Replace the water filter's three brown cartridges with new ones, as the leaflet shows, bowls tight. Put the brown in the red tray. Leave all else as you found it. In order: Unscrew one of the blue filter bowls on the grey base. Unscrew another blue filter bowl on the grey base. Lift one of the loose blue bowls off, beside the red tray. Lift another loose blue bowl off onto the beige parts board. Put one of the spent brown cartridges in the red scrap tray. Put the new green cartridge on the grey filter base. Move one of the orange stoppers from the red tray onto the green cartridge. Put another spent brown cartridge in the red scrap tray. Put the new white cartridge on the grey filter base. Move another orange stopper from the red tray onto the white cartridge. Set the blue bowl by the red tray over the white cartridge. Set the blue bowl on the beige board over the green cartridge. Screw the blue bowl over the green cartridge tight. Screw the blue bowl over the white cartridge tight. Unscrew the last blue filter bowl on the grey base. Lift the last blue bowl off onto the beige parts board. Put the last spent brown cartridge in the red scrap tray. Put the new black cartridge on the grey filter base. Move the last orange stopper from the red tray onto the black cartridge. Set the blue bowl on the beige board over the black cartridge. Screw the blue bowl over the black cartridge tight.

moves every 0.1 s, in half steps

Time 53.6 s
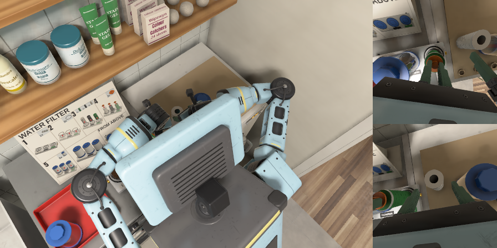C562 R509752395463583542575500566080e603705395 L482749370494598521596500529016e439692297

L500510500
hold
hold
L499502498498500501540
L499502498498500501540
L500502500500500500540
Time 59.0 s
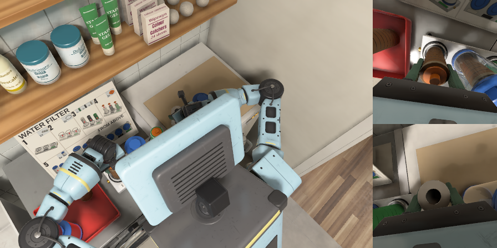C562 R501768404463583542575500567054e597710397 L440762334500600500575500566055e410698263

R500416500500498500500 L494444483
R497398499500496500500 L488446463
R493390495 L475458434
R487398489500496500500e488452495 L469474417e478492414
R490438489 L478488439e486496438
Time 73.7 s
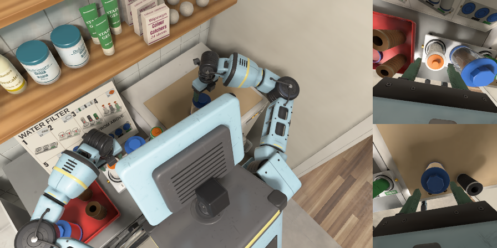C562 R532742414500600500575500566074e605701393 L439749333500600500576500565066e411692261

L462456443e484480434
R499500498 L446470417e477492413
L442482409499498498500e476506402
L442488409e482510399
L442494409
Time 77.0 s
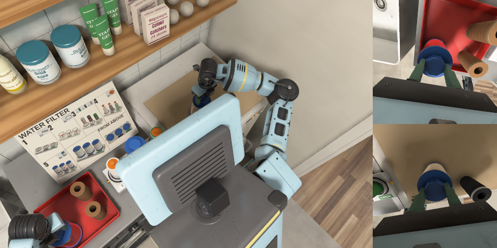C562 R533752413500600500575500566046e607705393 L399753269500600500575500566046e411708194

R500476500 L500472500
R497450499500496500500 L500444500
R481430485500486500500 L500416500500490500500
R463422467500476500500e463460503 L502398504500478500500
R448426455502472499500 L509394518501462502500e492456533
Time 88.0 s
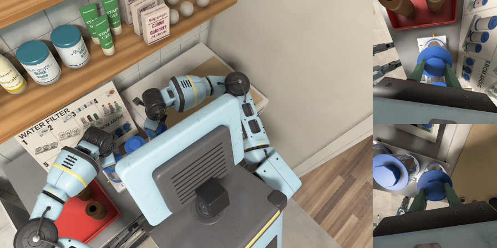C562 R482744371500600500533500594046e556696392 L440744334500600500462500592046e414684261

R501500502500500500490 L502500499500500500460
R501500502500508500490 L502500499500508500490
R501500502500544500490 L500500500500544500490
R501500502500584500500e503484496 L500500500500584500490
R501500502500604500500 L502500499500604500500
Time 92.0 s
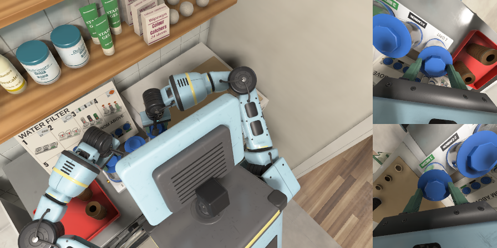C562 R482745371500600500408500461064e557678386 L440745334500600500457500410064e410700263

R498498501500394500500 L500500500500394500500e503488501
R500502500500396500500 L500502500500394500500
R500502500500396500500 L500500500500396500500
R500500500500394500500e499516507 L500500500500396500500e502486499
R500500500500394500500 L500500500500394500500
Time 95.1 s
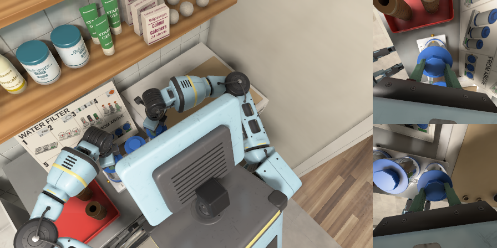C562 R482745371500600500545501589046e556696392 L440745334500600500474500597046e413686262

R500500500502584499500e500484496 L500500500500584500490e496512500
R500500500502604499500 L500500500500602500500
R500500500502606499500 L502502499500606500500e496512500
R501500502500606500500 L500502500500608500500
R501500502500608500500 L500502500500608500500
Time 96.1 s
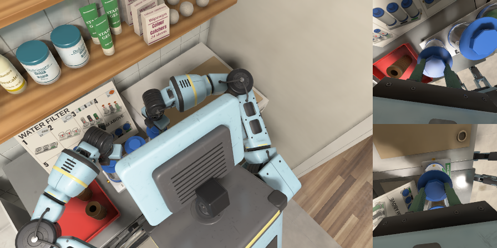C562 R482745371500600500566500425046e557688390 L440745334500600500599500488046e411694263

R501500502500606500500 L502502499499606498500e498510501
R501500502500606500500e500478491 L501502497499606498500
R501500502500608500500 L501502497499608498500
R501500502500608500500 L501502497499606498500
R501500502498606501500e500480491 L501502497500606500500e496512502
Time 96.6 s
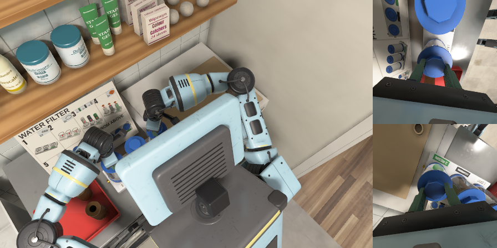C562 R482745371500600500473500404046e557683388 L440745334500600500545500411046e410698263

R501500502498606501500 L499502498500608500500
R501500502498608501500 L499502498500608500500
R501500502498608501500e501476488 L500502500498606501500e499508503
R501500502500608500500 L500502500498606501500
R501500502500606500500 L500500500500606500500
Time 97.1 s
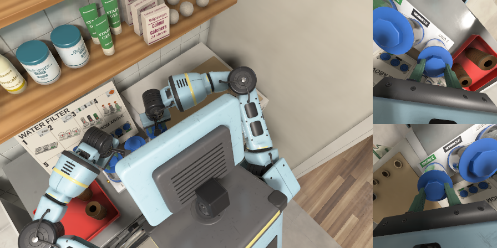C562 R482745371500600500405500470046e556676385 L440745334500600500449500414046e410700263

R501500502501606502500 L500500500500606500500e500510504
R501500502501608502500 L500500500500608500500
R501500502501600502500 L500500500500600500500e500502500
R501500502501562502500 L500500500500562500500
R501500502501522502500 L500500500500522500500
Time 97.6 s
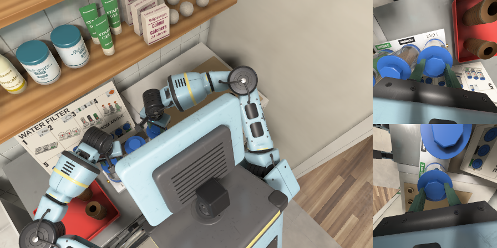C562 R482745371500600500411500545046e556671382 L440745334500600500404500474046e410702264

hold
hold
R501500502501500502518 L500500500500500500518
hold
hold
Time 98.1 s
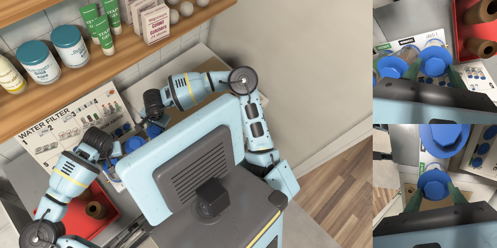C562 R482745371500600500411500546064e556671382 L440745334500600500403500474064e410702264

hold
R500500500500492500500 L500500500500494500500
R500500500500456500500e502528517 L500500500500456500500
R500500500500416500500 L500500500500416500500
R500502500500398500500 L500500500500398500500
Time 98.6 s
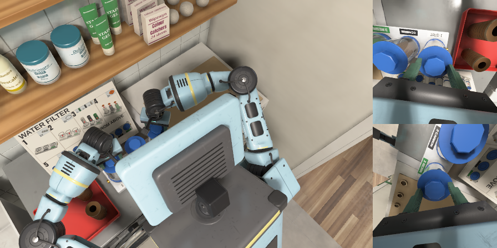C562 R482745371500600500400500506064e557675385 L440746334500600500422500437064e409702264

R500498500500396500500 L500500500500396500500e502488499
R500500500500396500500 L500500500500396500500
R500500500500394500500 L500500500498394501500
R500502500500394500500 L500500500498394501500e502488499
R500500500500396500500e501514506 L500500500500396500500
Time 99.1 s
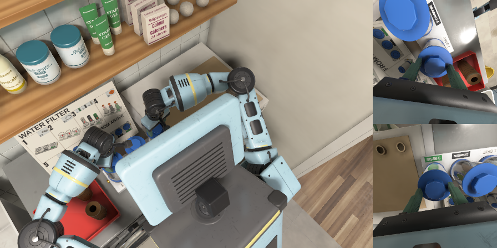C562 R482745371500600500440500420064e557682388 L440746334500600500508500400064e410699263

R500500500500396500500 L500500500500396500500
R499498498500394500500 L500500500500394500500
R500502500500394500500 L500502500500394500500e501488497
R498500501500394500500 L500500500500394500500
R500500500500396500500 L500498500500396500500e504484498
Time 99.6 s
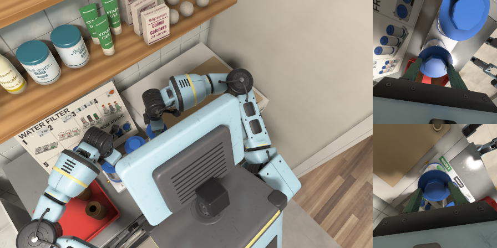C562 R482745371500600500533500406064e557687390 L440746334500600500588500452064e410696263

R500500500500396500500 L500500500500396500500
R500500500500394500500e500514504 L500500500500394500500
R500500500500394500500 L500500500500394500500e504484500
R500500500500396500500 L500500500500396500500
R500500500500396500500 L500498500500396500500
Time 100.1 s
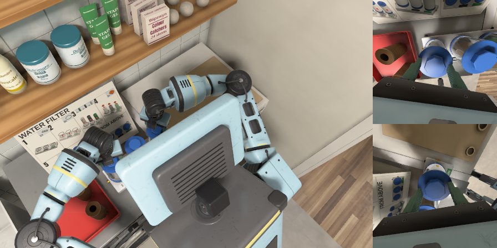C562 R482745371500600500597500475064e556691391 L440746334500600500589500546064e411692262

R500504500500394500500e501506502 L500502500500394500500e504486498
R500500500500394500500 L500500500500394500500
R500498500500396500500e498506501 L502498499500394500500e505480497
R500500500500396500500 L500500500500396500500
R500500500500394500500 L500500500500396500500
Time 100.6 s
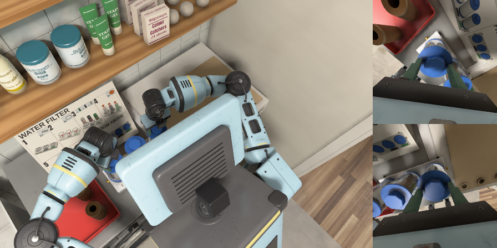C562 R482745371500600500575500566064e556694392 L440746334500600499512501599064e412688262

R502502499500402500500e498510501 L500502500500402500500e504484495
R500500500500438500500 L500498500500438500500
L500498500500478500500
L500500500
hold
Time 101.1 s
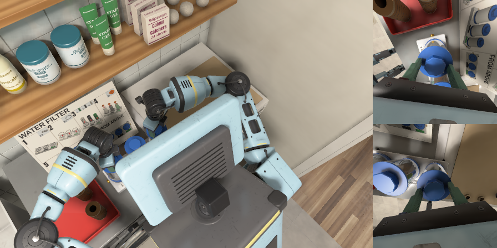C562 R482745371500600500546500589064e556695392 L440745334500600500474500597064e413686262

R500500500500500500460 L500500500500500500460
R500500500500500500460 L500500500500500500460
R500500500500500500460 L500500500500500500460
R500500500502500499460 L500500500500500500490
R501500502502508499490 L500500500500508500490
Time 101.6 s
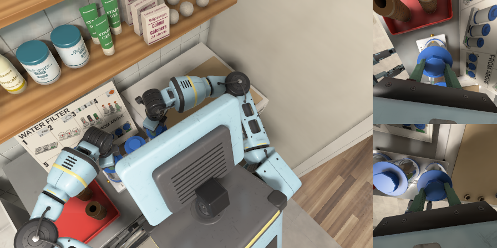C562 R482745371500600500546500589046e556695392 L440745334500600500475500597046e413686262

R501500502502544499490 L500500500500544500490
R501500502502584499490 L500500500500584500500e496512500
R501500502502604499500 L500500500500604500500
R501500502500606500500e500484496 L500500500500606500500
R501500502500606500500 L500500500500606500500
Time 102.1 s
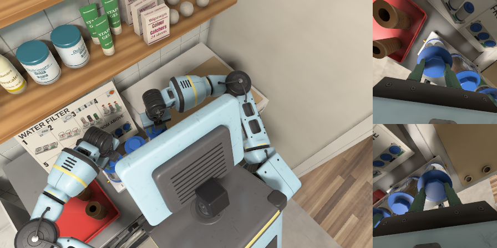C562 R482745371500600500596500528046e557693392 L440746334500600500553500585046e412690262

R501500502500608500500 L500500500500606500500e495514498
R501500502499608498500 L500500500500606500500
R501500502499606498500e499480494 L500500500500606500500e497510499
R501500502500606500500 L500500500500608500500
R501500502500608500500 L502500499500608500500
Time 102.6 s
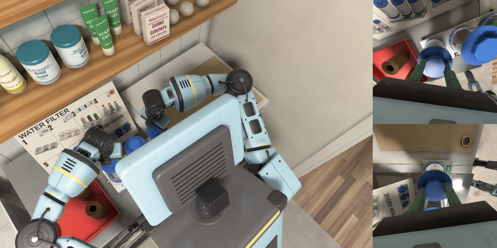C562 R482745371500600500576500435046e557688391 L440746334500600500600500502046e411694263

R501500502500608500500e501482493 L499500498500606500500e494512501
R501500502500608500500 L499500498499606498500
R501502502500608500500 L499500498499608498500
R501502502500606500500e501480493 L500500500499608498500e496510502
R501502502500606500500 L502500499499606498500
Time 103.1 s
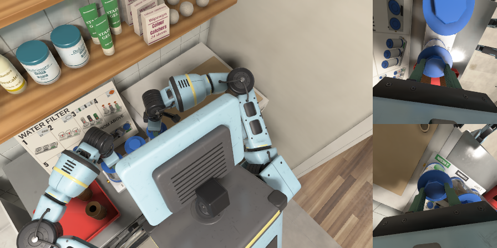C562 R482746371500600500487500401046e557684389 L440746334500600500556500417046e410697263

R501502502500608500500 L500500500499606498500
R501502502500608500500e501476488 L500500500499606498500e498510501
R501502502500606500500 L500500500500606500500
R501502502500606500500 L500500500500606500500
R501502502500608500500 L500500500500608500500e500510504
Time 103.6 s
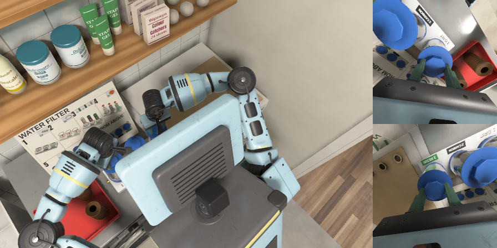C562 R482746371500600500410500457046e556678386 L440746334500600500462500408046e410701263

R501502502500608500500 L500500500498608501500
R501502502501606502500e499472485 L500500500498606501500e499506503
R501502502501606502500 L500500500498606501500
R501502502501600502500 L500500500498600501500
R501502502501566502500 L500500500498564501500
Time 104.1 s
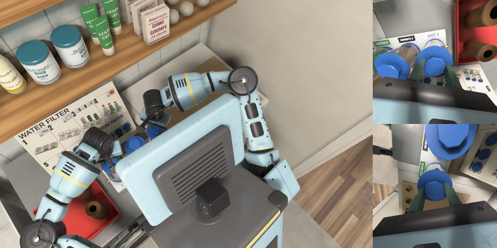C562 R482746371500600500410500543048e556672382 L440746334500600500404500472047e409703264

R499500503500534500490 L501500497500532500490
R498500501500516500490 L502500499500516500490
R498500501500510500490 L502500499500510500490
R498500501500510500490
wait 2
R498500501500508500518 L502500499500510500525
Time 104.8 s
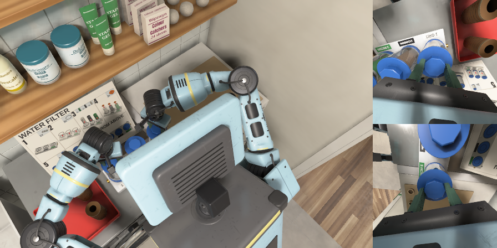C562 R482746371500600500412500548048e556671382 L440746334500600500403500476047e409704264

hold
hold
hold
L500488500500496500500e501486497
R500500500500502500500 L500466500500490500500
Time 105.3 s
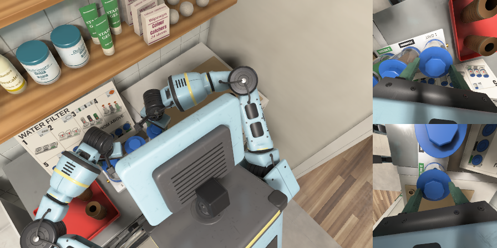C562 R482746371500600500414500551066e556671382 L440745334500600500402500479072e410703264

R499484498 L495452496500466500500
R498458496500500500500e505500502 L490458489500432500500
R482442482500498500500 L484470481500408500500
R454446459500496500500 L479478477500400500500e493478474
R429460437500494500500 L476480472500400500500
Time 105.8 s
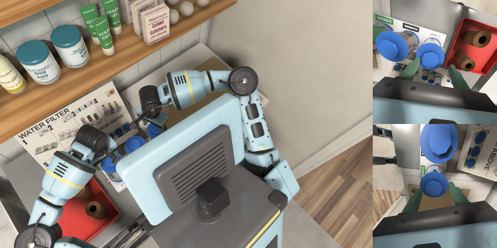C562 R478736367500600500413500550066e553669379 L437735330500600500433500425072e409697260

R416478429500494500500 L473484469500400500500
R425500437500494500500 L470490468500400500500e492486463
R445520454500494500500 L470488468500400500500e494478458
R468526474 L471486465500400500500
R487514489 L473486465500400500500
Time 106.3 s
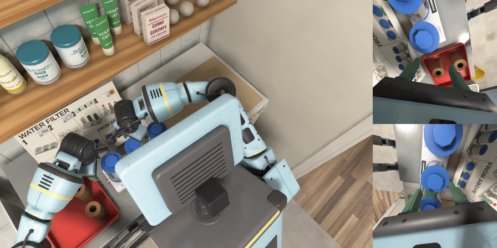C562 R461736353500600500411500545066e535671370 L429732322500600501520501402072e407692249

L471490465497400499500
L471492465497400499500e497490463
L472494467500400500500e498488456
L472496467500402500500e499490462
L475498468500402500500e499494462
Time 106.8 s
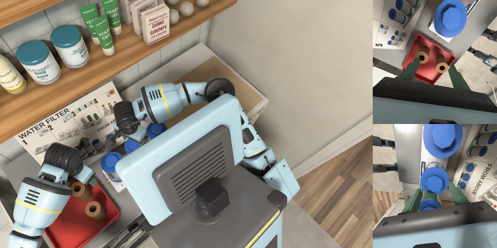C562 R461737352500600500411500546066e535671370 L422730312500600500591500458072e406690238

L475500470500400500500e500494464
L476504472500400500500
L478508475500400500500
L484514481500408500500
L490518489500424500500e500502487
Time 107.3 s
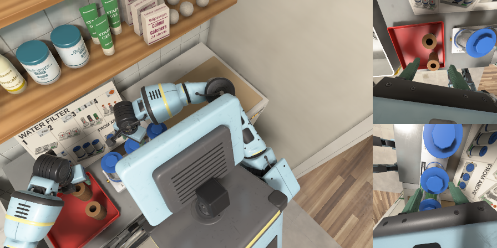C562 R461737352500600500411500545066e535671370 L416731305500600500589500546072e406690230

L495516496500450500500e502496495
L497508499500478500500
hold
hold
hold
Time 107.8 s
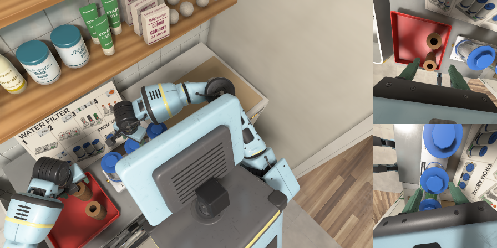C562 R461737352500600500411500546066e535671370 L415733305500600500576500565072e406690229

R500522500
R500542500
R500546500 L500500500
R500536500
R500522500
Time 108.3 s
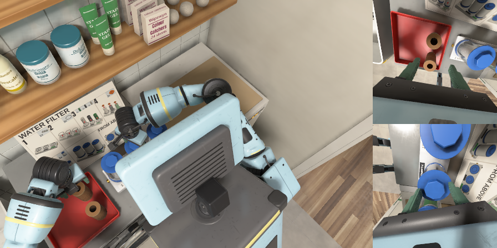C562 R461746352500600500411500545066e534674371 L415733305500600500576500565072e406690229

hold
hold
hold
R500500500500500500460
R500500500500500500460
R500500500500500500460
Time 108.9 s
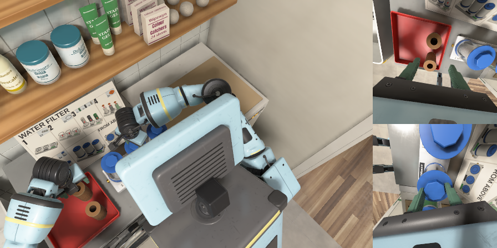C562 R461746352500600500411500545049e534675372 L415733305500600500576500565072e406690229

R500500500500500500460
R500500500500500500490
R500500500500500500490
R500498500500476500490
R500498500500434500500
R500498500500402500500
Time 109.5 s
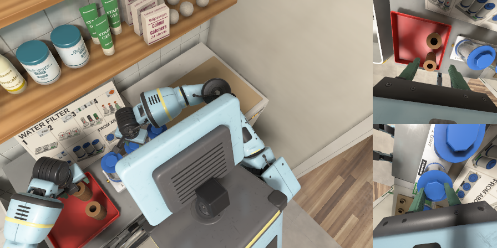C562 R461746352500600500401500515046e534676373 L415733305500600500576500565072e406690229

R500498500500394500500
R500498500500392500500
R500498500500392500500e501518511
R500498500500392500500
R500498500500392500500
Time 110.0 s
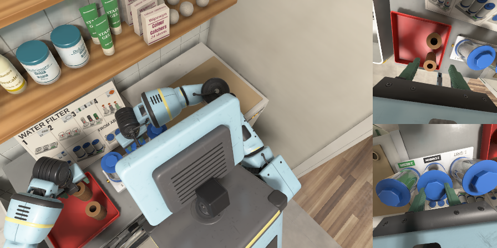C562 R461746352500600500434500425046e534683376 L415733305500600500576500565072e406690229

R500498500500392500500
R500498500500392500500
R500498500500392500500e498514505
R500498500500394500500
R500498500500394500500
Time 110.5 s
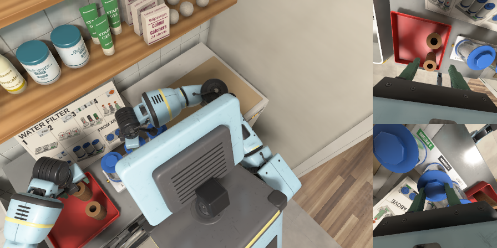C562 R461746352500600500528500404046e533688379 L415733305500600500576500565072e406690229

R500498500500392500500
R500498500500392500500
R500498500500392500500
R500498500500392500500e499510503
R500498500500392500500
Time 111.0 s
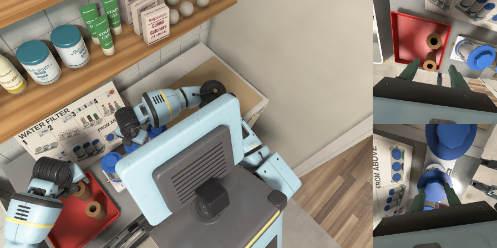C562 R461746352500600500596500472046e533693380 L415733305500600500576500565072e406690229

R500498500500392500500
R500498500500392500500
R500498500500392500500
R500498500500392500500e498508501
R500498500500394500500
